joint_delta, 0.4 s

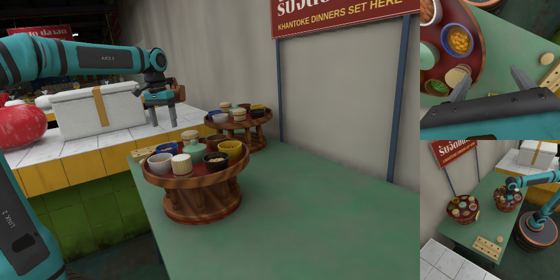R joints -28 -10 107 -1 83 -1, 498 226 251, 0 -1 -100, -48 88 -1, 86. Base. Camera 233 -664 465, 42 85 -31, 87 -48 -13

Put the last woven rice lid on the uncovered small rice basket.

R365561480504459535500 B500500500
